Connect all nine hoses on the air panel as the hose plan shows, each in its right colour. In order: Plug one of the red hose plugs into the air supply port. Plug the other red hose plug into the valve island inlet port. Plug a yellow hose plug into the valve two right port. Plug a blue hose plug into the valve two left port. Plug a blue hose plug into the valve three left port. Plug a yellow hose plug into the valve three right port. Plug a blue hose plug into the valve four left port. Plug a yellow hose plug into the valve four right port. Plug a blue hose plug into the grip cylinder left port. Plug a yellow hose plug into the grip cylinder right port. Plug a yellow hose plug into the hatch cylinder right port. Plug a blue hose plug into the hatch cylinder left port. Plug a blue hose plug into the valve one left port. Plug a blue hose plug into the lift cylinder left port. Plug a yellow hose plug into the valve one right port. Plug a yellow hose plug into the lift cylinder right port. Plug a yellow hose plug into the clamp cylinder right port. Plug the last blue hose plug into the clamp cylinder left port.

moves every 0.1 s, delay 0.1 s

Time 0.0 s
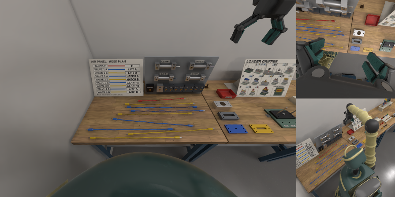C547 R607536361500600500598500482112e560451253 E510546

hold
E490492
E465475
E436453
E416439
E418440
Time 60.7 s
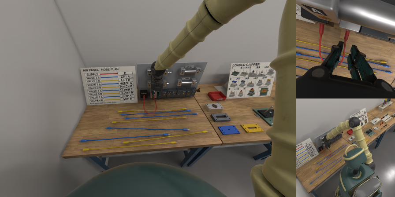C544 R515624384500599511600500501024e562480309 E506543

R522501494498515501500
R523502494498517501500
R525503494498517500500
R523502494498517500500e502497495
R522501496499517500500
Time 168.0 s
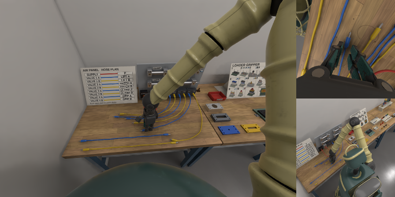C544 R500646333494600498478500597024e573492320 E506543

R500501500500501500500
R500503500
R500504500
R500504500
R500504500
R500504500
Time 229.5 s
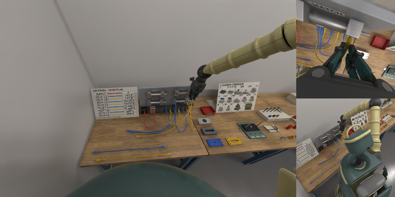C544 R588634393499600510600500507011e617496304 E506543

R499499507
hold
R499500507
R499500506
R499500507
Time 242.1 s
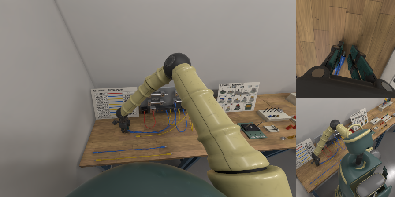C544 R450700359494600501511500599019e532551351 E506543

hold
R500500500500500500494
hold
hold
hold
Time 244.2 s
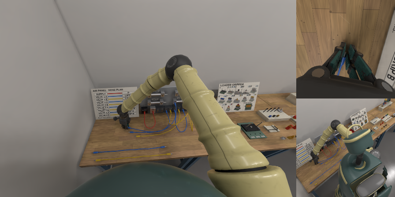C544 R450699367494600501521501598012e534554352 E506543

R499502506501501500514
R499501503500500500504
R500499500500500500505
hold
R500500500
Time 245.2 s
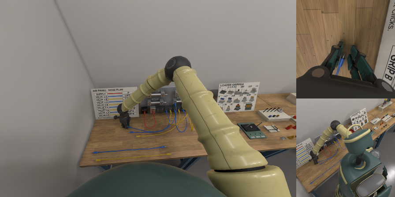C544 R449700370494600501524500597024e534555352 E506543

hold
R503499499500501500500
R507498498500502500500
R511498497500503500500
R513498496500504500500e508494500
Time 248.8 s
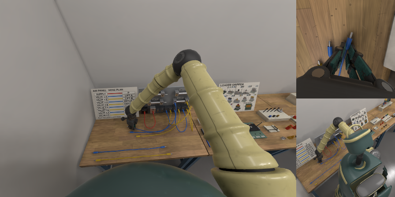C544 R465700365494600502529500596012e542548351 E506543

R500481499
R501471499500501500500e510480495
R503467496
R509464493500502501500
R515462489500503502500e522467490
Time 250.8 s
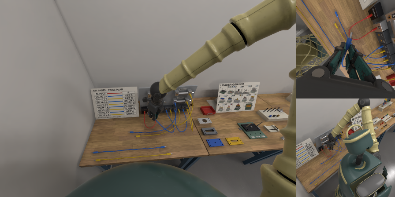C544 R511635347493600507570500571012e589490314 E506543

R541482507500516500500
R540489508499516499500e528494478
R539495510499516499500
R539498514500515499500
R540499518500514499500e520502488
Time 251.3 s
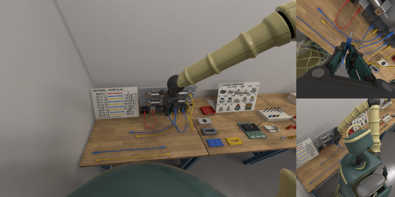C544 R533628351495600508588501547012e606486301 E506543

R540501523500514499500
R539502527500514499500e517507496
R534502529500513499500
R529503531501513499500
R525507534501512499500e502510509
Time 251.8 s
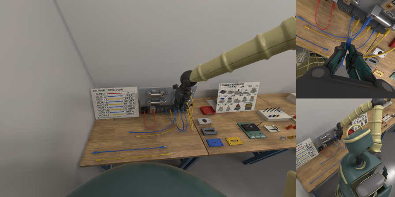C544 R553629365497600508597501523012e616489297 E506543

R521511536501510500500
R515511535502508500500
R509508531502506500500e494509516
R501504523
R498501516
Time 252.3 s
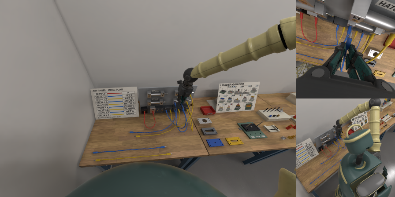C544 R562634383499599510600501507012e616496304 E506543

R498500509
R499499505
hold
hold
hold
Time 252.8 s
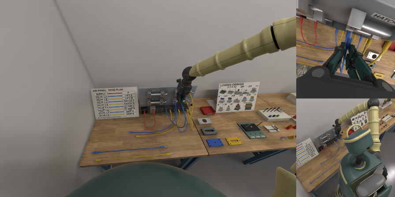C544 R562634387499599511600500507012e615497307 E506543

hold
hold
R499502500
R498503501e499503504
R498503502
R499501503
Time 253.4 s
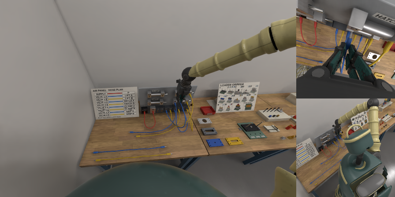C544 R561635387499599511600500507012e615498307 E506543

R500499502500501500500
R500499502
R499499502
R499500502
R500500502
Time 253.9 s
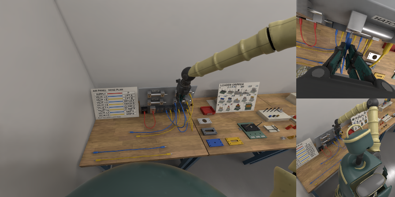C544 R561635388499599511600500507012e615498308 E506543

R500500502
R499499502
R499499502
hold
hold
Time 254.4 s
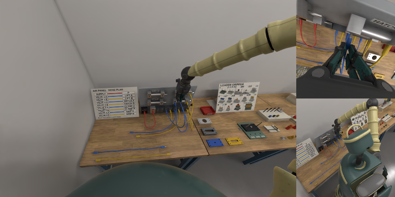C544 R561635389499599511600500507012e614499309 E506543

R500500500
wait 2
R500500501
R500500502
R500500502
R499500502
R499500503
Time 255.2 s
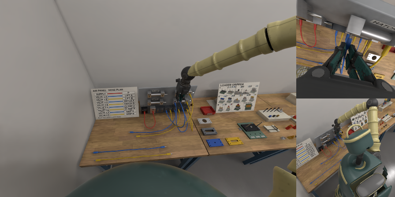C544 R561635390499599511600500507012e614499309 E506543

R499500503
R499500504
hold
R500500503
R500500503e502503501
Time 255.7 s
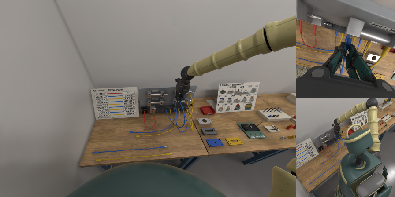C544 R561635391499599511600500507012e614499310 E506543

R499500504
hold
R499501505
R500501505
R500501506
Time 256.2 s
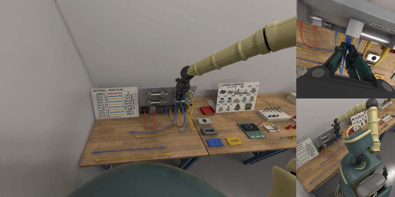C544 R561635391499599510600500507012e614500310 E506543

R500501506
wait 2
R500501506
hold
R499501507
R499500507
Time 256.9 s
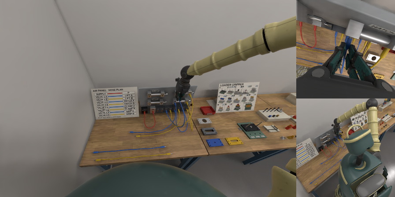C544 R561635392499599510600500507012e614501311 E506543

R499500507
R499501507
hold
hold
R500501503
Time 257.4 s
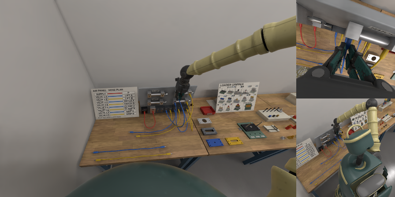C544 R561635393499600510600500507012e614501312 E506543

R500500500
R500500498
R500500497
R500500497
hold
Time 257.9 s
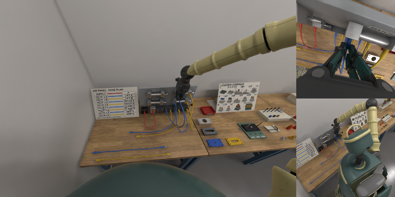C544 R561635392499599511600500507012e614500310 E506543

hold
R499500498500500500515
R499500499500500500512
R500500501
R500500501
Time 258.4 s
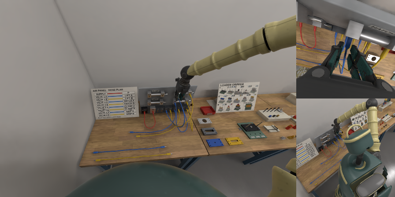C544 R561635392499599511600500507024e614500310 E506543

hold
hold
R500498499
R500496499
R500492497e504498495
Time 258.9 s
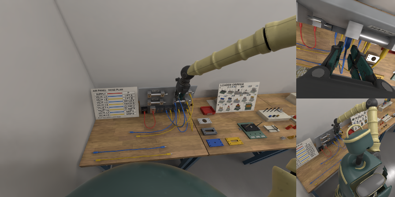C544 R561634392499599511600500507024e614500310 E506543

R500487495
R500480493
R500477492
R499485494
hold
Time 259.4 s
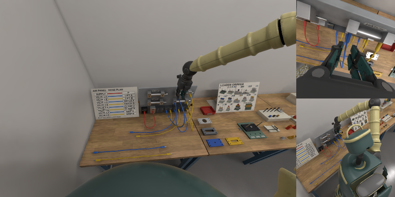C544 R561626389499599511600500507024e616496304 E506543

hold
hold
Re504504500
Re512510500
Re520516501
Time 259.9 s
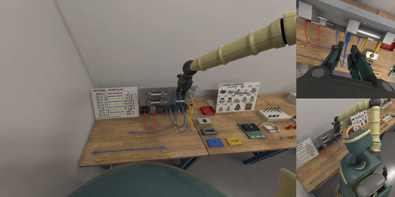C544 R561625389499599511600500507024e617495304 E506543

Re523520501
Re523522501
Re523523501
Re522523501
Re521524501
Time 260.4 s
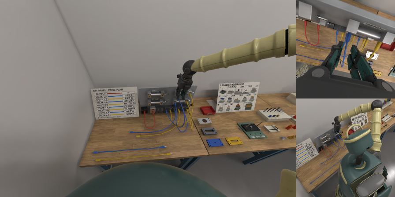C544 R561625389499599511600500507024e628506304 E506543

Re520525501
Re519525501
Re518526502
Re517526502
Re516526502
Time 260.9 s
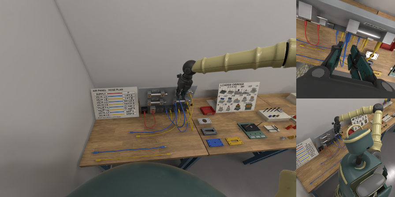C544 R561625389499599511600500507024e639519304 E506543

Re515527501
Re513527501
Re512526502
Re512526502
Re510527502
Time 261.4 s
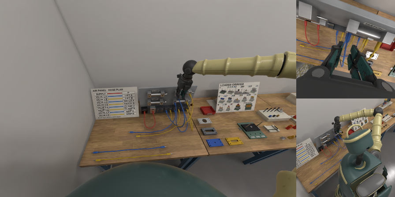C544 R561625389499599511600500507024e647534305 E506543

Re509527502
Re508526502
Re507526502
Re507527502
Re506526502
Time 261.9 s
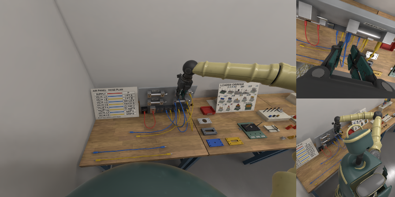C544 R561625389499599511600500507024e652548306 E506543

Re505526502
Re504526502
Re503525502
Re502525502
Re501525502
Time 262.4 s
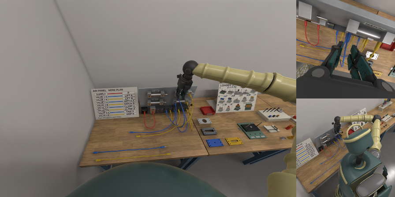C544 R561626389499599511600500507024e655562306 E506543

Re501525502
R499500499e500525502
R496500491499502500500e501516501
R491500481499506499500
R485498473499509500500e501498499
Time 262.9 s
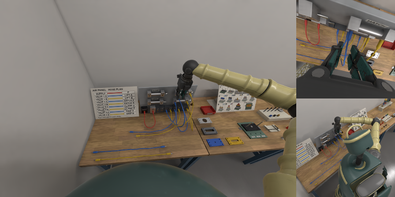C544 R560625386499599510600501504024e656574307 E506543

R481502464498512500500
R480500461498514500500e500499500
R480501460498515500500
R480501462498515500500e498499503
R480501464497515500500
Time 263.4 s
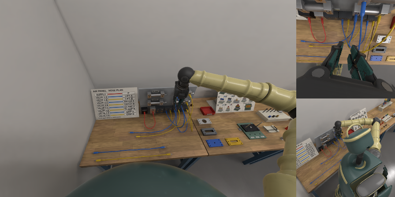C544 R551627369501600508598500483024e656574307 E506543

R480504467498516501500
R482508469499517501500e495503505
R484512470499517500500
R484516471499517500500e494508507
R484519473499517500500
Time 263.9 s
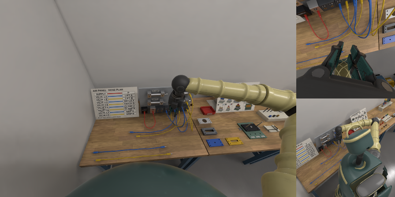C544 R540630349503600506587500451024e654574310 E506543

R486525473499517500500e493514508
R486527475500516500500
R487531476500516501500e492519509
R487532478500517501500
R486533480499517500500e489523510
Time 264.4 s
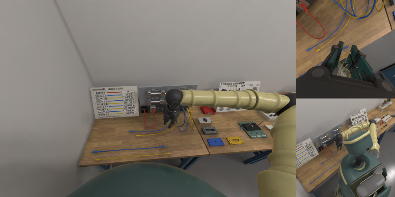C544 R534640337505600505569500428024e650578314 E506543

R486534482499517500500
R487534484500517500500
R489535486500517500500e490531506
R489534489500516501500e490540502
R489537490500516500500
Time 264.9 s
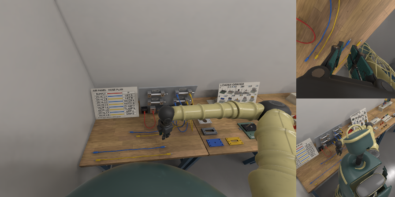C544 R526663327506600502539499408024e643594320 E506543

R489537490501517500500e489533501
R491530493501513500500
R494521496500508500500e496530494
R496515498500506501500e499544485
R497514498500505501500e499554478
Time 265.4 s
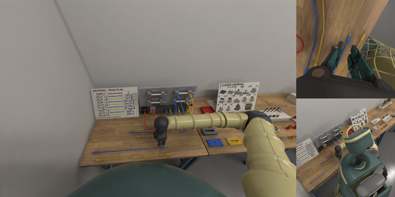C544 R522679323506600500517499401024e638612320 E506543

R497514498501505500500e496553477
R497515498501506499500e493550477
R497514499500505500500e493542479
R498508500500503500500
hold
